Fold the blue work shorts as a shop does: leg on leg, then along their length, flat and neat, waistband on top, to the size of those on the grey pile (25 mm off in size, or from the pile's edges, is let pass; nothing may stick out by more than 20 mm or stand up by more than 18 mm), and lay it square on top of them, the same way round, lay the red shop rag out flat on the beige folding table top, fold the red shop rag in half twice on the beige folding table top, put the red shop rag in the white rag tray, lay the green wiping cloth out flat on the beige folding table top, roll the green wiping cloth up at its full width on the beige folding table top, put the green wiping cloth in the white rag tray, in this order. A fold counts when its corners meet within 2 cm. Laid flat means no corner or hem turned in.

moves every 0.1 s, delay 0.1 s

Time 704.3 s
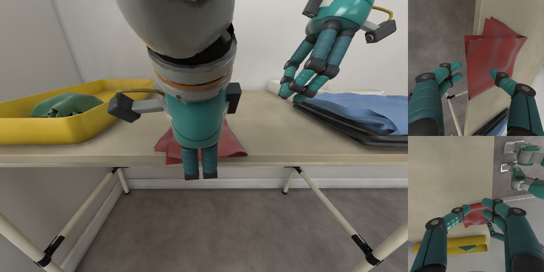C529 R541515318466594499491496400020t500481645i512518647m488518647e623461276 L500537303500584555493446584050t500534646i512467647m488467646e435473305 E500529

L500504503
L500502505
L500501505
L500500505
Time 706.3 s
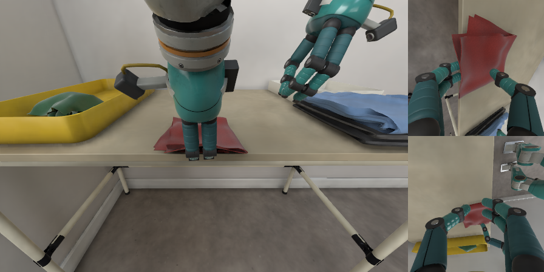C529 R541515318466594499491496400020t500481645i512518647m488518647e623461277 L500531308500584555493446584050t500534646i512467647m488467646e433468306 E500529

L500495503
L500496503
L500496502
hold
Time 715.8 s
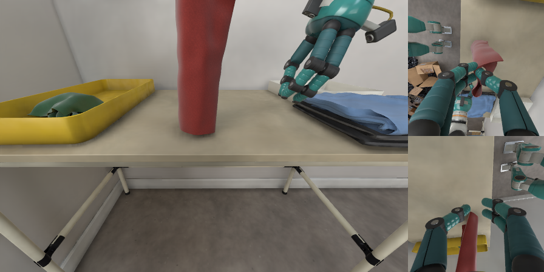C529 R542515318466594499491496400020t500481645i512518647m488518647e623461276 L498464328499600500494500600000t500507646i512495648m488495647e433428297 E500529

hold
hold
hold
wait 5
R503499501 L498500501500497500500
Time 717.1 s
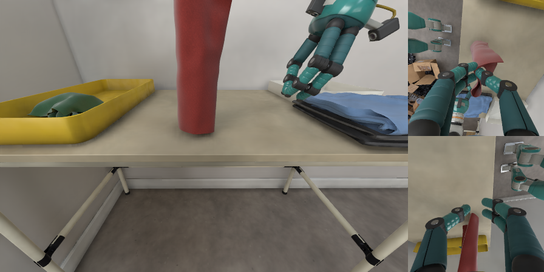C529 R544515319466594499491496400020t500481645i512518647m488518647e623460276 L496464329499600500486500599000t500507646i512495648m488495647e432428297 E500529

R513497507500500498500 L491500503500486500500
R512497506 L491499503500487500500
R511497505501500499500 L491500504500487499500
R512497505501500499500 L491500504500487499500
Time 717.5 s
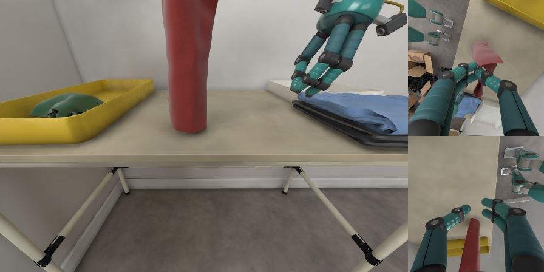C529 R549513322468595499492496400020t500481645i512518647m488518647e625460274 L492464330499600500467500594000t500507646i512495648m488496647e429427296 E500529

R512497505500500498500 L491500504500487500500
R510498504 L492501504500487500500
R508498503500500499500 L492501504500486500500
R507498503500500498500 L491500503500486500500e495497497
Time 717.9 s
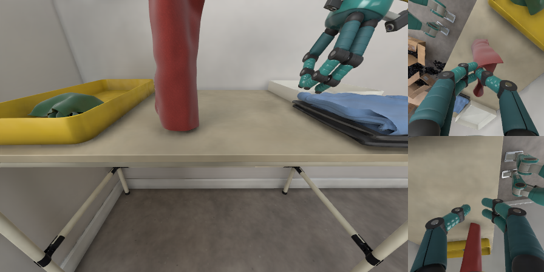C529 R554512324470595500491497400020t500481645i512518647m488518647e626459273 L489464332500600500448500586000t500507646i512495648m488496647e426427296 E500529

R506498503 L491499503500487500500
R505499502500500499500 L491499504500487500500
R504499502500500499500 L491500504500487500500
R502500501500500498500 L491501504500487500500
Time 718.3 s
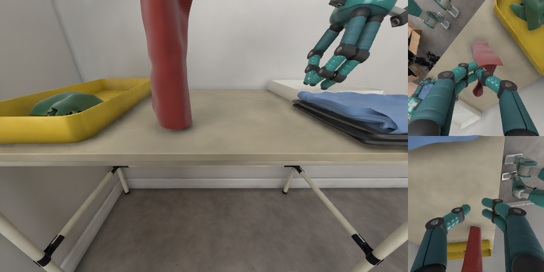C529 R557511325472596500492497400020t500481645i512518647m488518647e626458272 L485463334500600500432500573000t500507646i512495648m488496647e424426295 E500529

L491501504500487500500
L492500503500487500500
L492500503500486500500e496497497
L492501503500486500500
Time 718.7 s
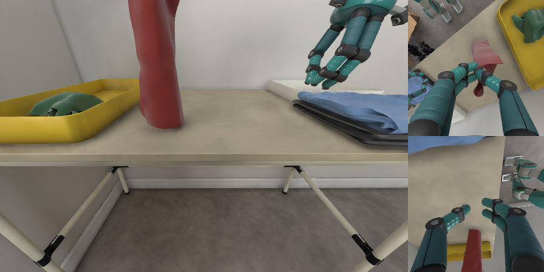C529 R558511326474596500491497400020t500481645i512518647m488518647e626458273 L481464335500600500418500558000t500506646i512495648m488496647e422426294 E500529

R501499500 L492502503500487500500
L492503503500487500500
R500500500 L492503503500487500500
L492503503500487500500
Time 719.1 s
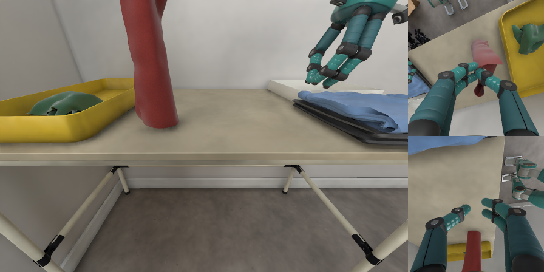C529 R558510326474596500492498400020t500481645i512518647m488518647e626458273 L477464337500600500408500539000t500506646i512495648m488496647e419425293 E500529

L492503504500487500500
L491503504499487500500
L491503503500487500500e495497497
L492503503500487500500
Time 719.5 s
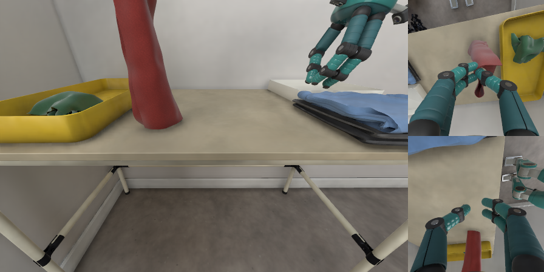C529 R558510326473596500491498400020t500481645i512518647m488518647e626458273 L473466338501600499402501520000t500506646i512495648m488496647e417426293 E500529

L494503502500488500500
L495504502500491500500
L496502502500494500500
hold
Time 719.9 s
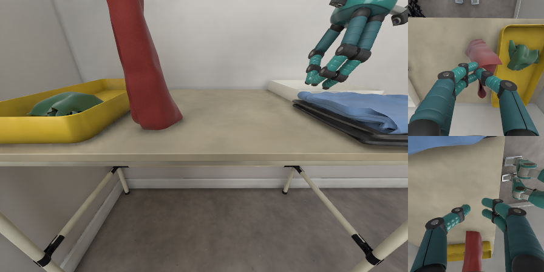C529 R558511326473596500491497400020t500481645i512518647m488518647e626458273 L470467339501600500400501503000t500506646i512495648m488496647e415426292 E500529

L499500500500499500500
L500500500
hold
hold
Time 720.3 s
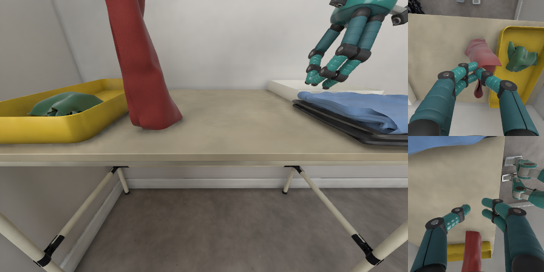C529 R558511326473596500492497400020t500481645i512518647m488518647e626458273 L470468340501600500400501500000t500506646i512495648m488496647e415426291 E500529

hold
L503501500
L506503500
L509505500
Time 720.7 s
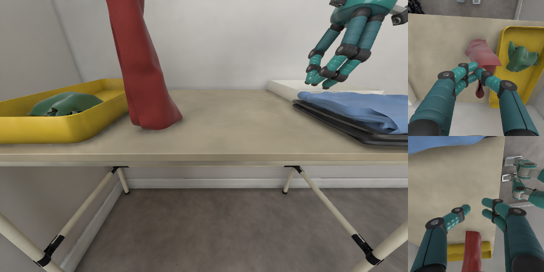C529 R558511326474596500491497400020t500481645i512518647m488518647e626458273 L471468340501600500400501500000t500506646i512495648m488496647e415426292 E500529

L511507500500500501500
L513506499
L515505499
L516504500
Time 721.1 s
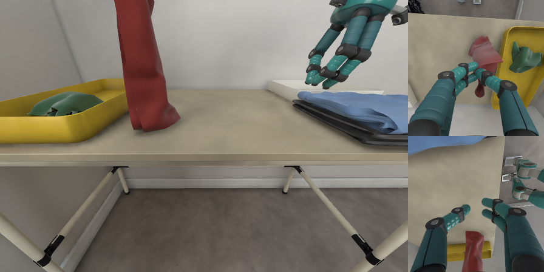C529 R558511326474596500491497400020t500481645i512518647m488518647e626458273 L476470339500600500400500500000t500506646i512495648m488496647e418427293 E500529

L517504501
L517504501
L516504500e512498503
L515505500
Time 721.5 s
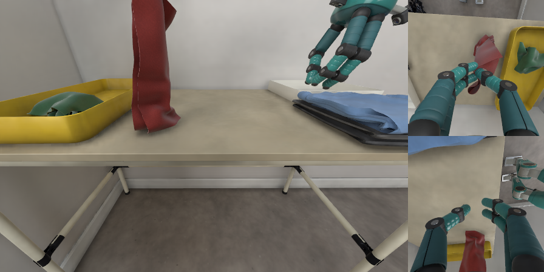C529 R558511326474596500491497400020t500481645i512518647m488518647e626458273 L483472340500600500400500500000t500506646i512495648m488496647e424427296 E500529

L514505500
L513507501
L513507501
L513509500
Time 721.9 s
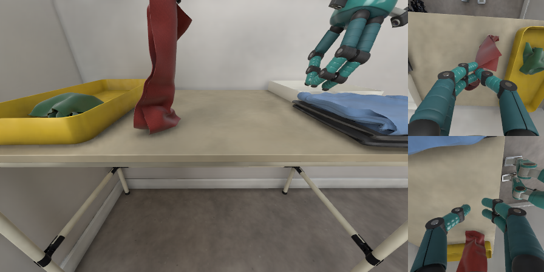C529 R558511326474596500491497400020t500481645i512518647m488518647e626458273 L489475340500600500400500500000t500506646i512495648m488496647e429428297 E500529

L512509500
L512511500
L512512501
L511513501
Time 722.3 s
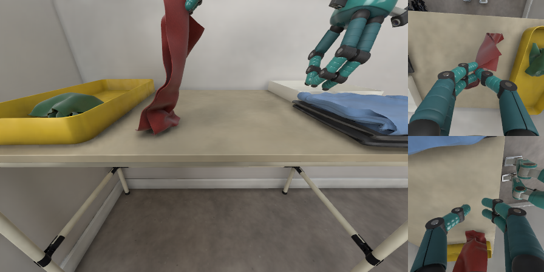C529 R558511326474596500492497400020t500481645i512518647m488518647e626458273 L495480340500600500400500500000t500506646i512495648m488496647e433430299 E500529

L510513500
L509514499e506503502
L509513499
L507510499
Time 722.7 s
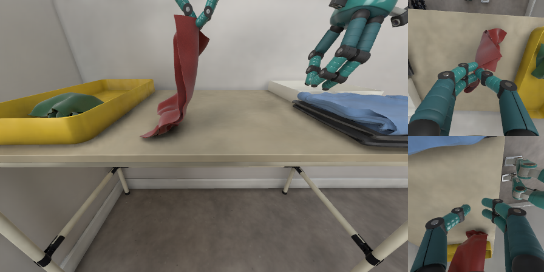C529 R558511326474596500491498400020t500481645i512518647m488518647e626458273 L499486340500600500400500500000t500506646i512495648m488496647e436433300 E500529

L505508500
L502504500
hold
hold
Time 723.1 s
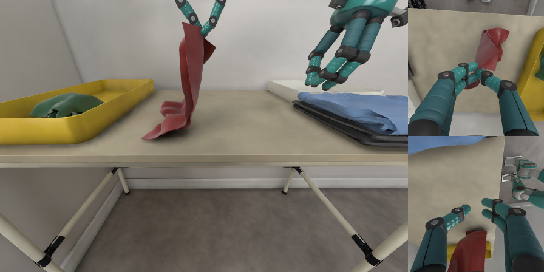C529 R558511326474596500491497400020t500481645i512518647m488518647e626458273 L501489340500600500400500500000t500506646i512495648m488496647e438434301 E500529

L500500500
hold
hold
hold
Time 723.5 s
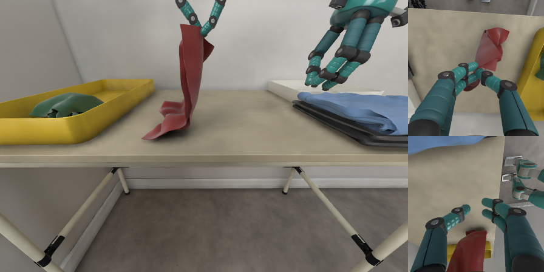C529 R558511326473596500491497400020t500481645i512518647m488518647e626458273 L501489340500600500400500500000t500506646i512495648m488496647e438434301 E500529

hold
hold
hold
hold
L498496500
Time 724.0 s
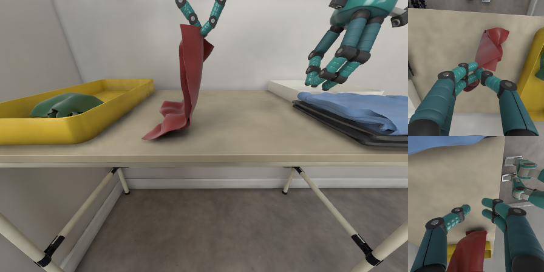C529 R558511326473596500492497400020t500481645i512518647m488518647e626458273 L501489340500600500400500500000t500506646i512495648m488496647e438434301 E500529

L495491499
L491485499
L488482500
L486480501
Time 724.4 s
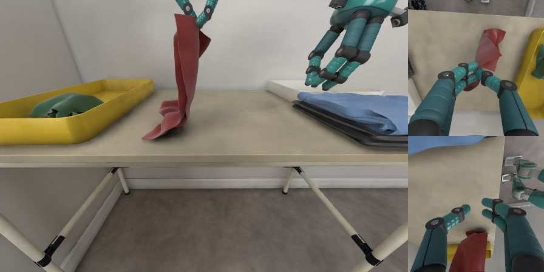C529 R558511326473596500492497400020t500481645i512518647m488518647e626458273 L498484339500600500400500500000t500506646i512495648m488496647e436433300 E500529

L485481500
L484482499
L484483499e488490493
L484483499
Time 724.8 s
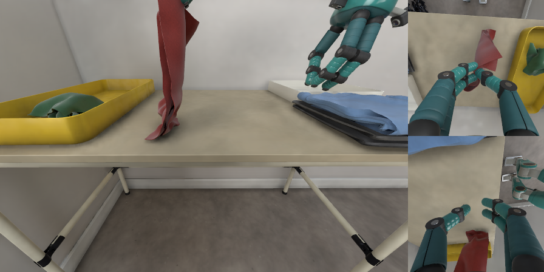C529 R558511326473596500491497400020t500481645i512518647m488518647e626458273 L491476339500600500400500500000t500506646i512495648m488496647e431429298 E500529

L484483500
L482484500
L481484500
L481485500
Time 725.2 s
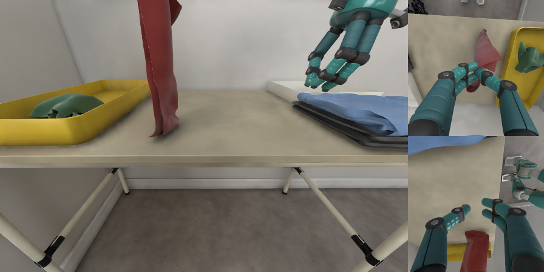C529 R558512325473596500491497400020t500481645i512518647m488518647e626458272 L484469339500600500400500500000t500506646i512495648m488496647e426426295 E500529

L481486500
L482486500
L483488500
L487491500
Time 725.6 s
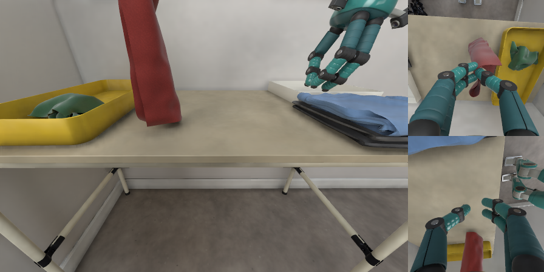C529 R558512325473596500492497400020t500481645i512518647m488518647e626458272 L476463339500600500400500500000t500506646i512495648m488496647e421425293 E500529

L490493500
L495496500
hold
L500500500
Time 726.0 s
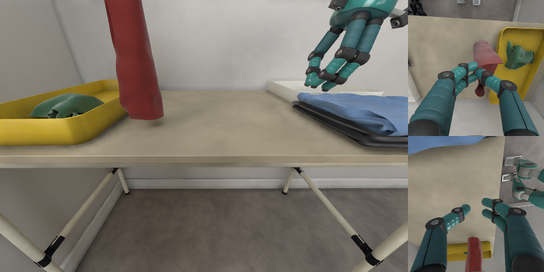C529 R558512325473596500491497400020t500481645i512518647m488518647e626458273 L472460339500600500400500500000t500506646i512495648m488496647e419424292 E500529

hold
hold
hold
hold
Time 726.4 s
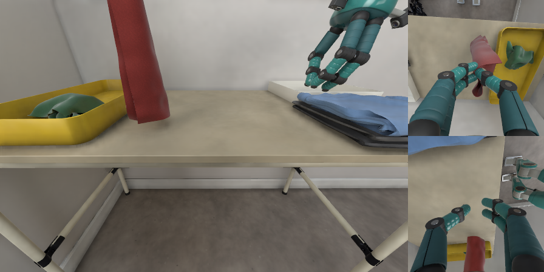C529 R558512325474596500491497400020t500481645i512518647m488518647e626458272 L472460339500600500400500500000t500506646i512495648m488496647e419424292 E500529

hold
hold
hold
hold
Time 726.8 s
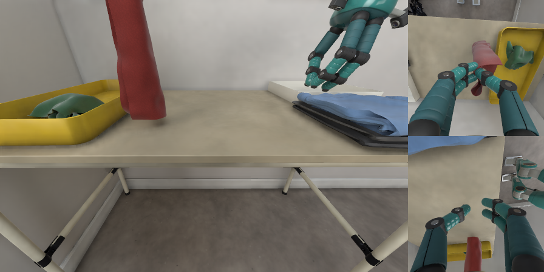C529 R558512325474596500491497400020t500481645i512518647m488518647e626458273 L472460339500600500400500500000t500506646i512495648m488496647e419424292 E500529

hold
hold
hold
hold
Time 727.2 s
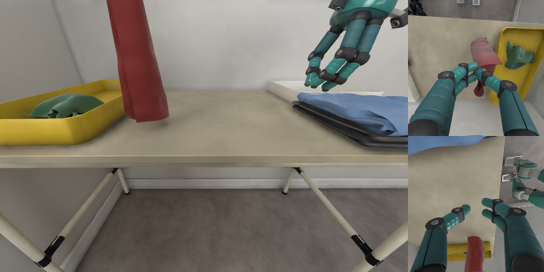C529 R558512325474596500491497400020t500481645i512518647m488518647e626458273 L472460339500600500400500500000t500506646i512495648m488496647e419424292 E500529

hold
hold
hold
hold
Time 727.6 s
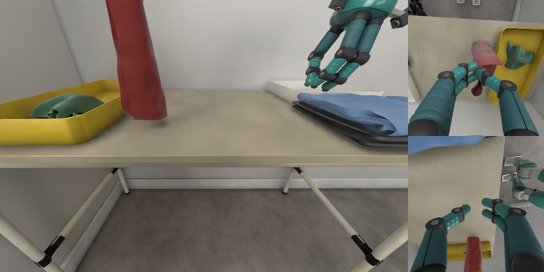C529 R558512325474596500491497400020t500481645i512518647m488518647e626458273 L472460339500600500400500500000t500506646i512495648m488496647e419424292 E500529

hold
hold
hold
hold
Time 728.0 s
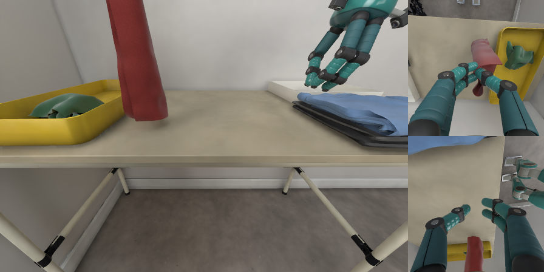C529 R558512325474596500491497400020t500481645i512518647m488518647e626458273 L472460339500600500400500500000t500506646i512495648m488496647e419424292 E500529

hold
L500500500500497499500e500497497
L500500500500494499500
L500500500500492500500
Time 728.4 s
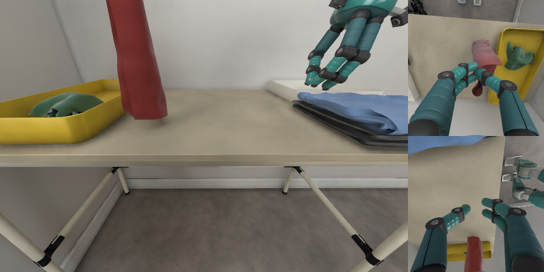C529 R558512325474596500492497400020t500481645i512518647m488518647e626458273 L472460339501600500400501497000t500506646i512495648m488496647e419423291 E500529

L500500500501490500500
L501503501500489500500
L501503501500488500500
L501503500500487500500
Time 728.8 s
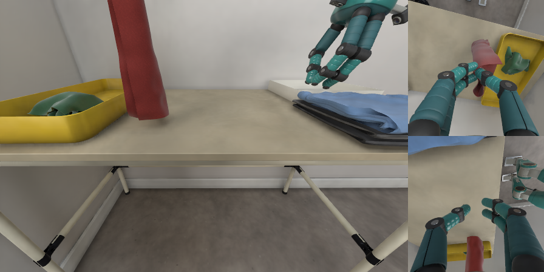C529 R558511326474596500491498400020t500481645i512518647m488518647e626458273 L472460340501600500402501482000t500506646i512495648m488496647e419422291 E500529

L501503500500488500500
L503503501500491500500
L505503501500494500500
L509504500500497500500
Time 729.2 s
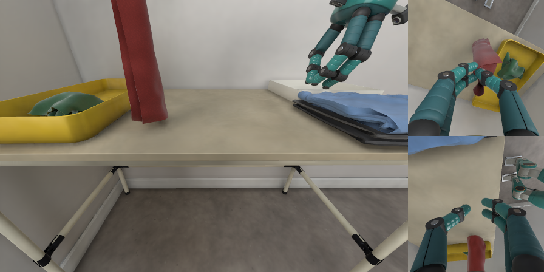C529 R558511326474596500491497400020t500481645i512518647m488518647e626458273 L473461340500600500406500466000t500506646i512495648m488496647e419422291 E500529

L514505499500498500500
L517506499
L519506500500499500500e513498503
L519506501500499500500
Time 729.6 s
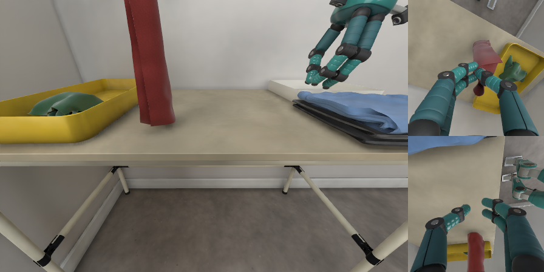C529 R558511326474596500492497400020t500481645i512518647m488518647e626458273 L479464339500600500407500464000t500506646i512495648m488496647e423423293 E500529

L518505500500499500500
L517505500
L516504501
L516505500
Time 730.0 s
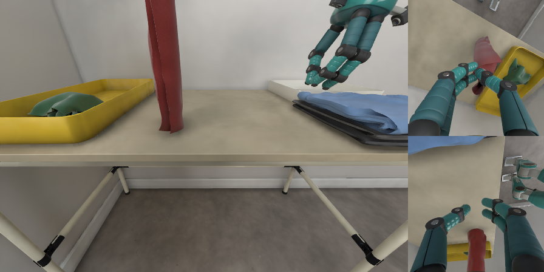C529 R558511326474596500491497400020t500481645i512518647m488518647e626458273 L487466340500600500407500462000t500506646i512495648m488496647e429423294 E500529

L516505500
L516505500
L516505500
L515506500
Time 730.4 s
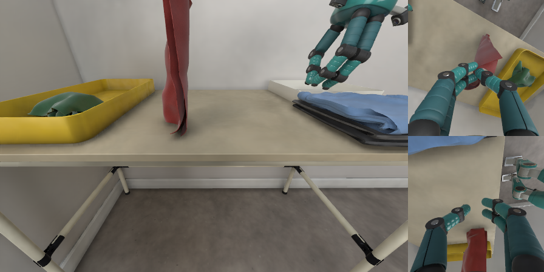C529 R558511326474596500492497400020t500481645i512518647m488518647e626458273 L495468340500600500407500463000t500506646i512495648m488496647e435424296 E500529

L514507500
L514508500e510501501
L514509500
L513509500500501499500
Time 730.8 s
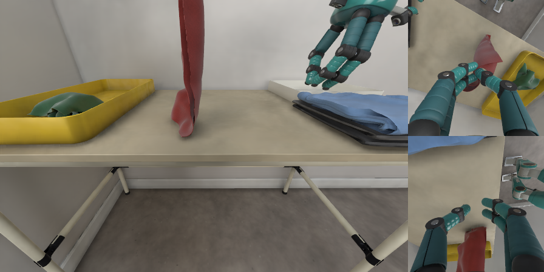C529 R558511326474596500491498400020t500481645i512518647m488518647e626458273 L501472340500600500407500463000t500506646i512495648m488496647e440425297 E500529

L512511500
L511510500
L511511500501501500500
L511512500
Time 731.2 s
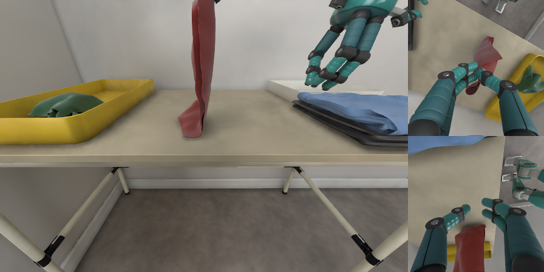C529 R558511326474596500491497400020t500481645i512518647m488518647e626458273 L506477339501600500407501463000t500506646i512495648m488496647e444428298 E500529

L511513500
L510513500500501500500
L509512501
L507509501
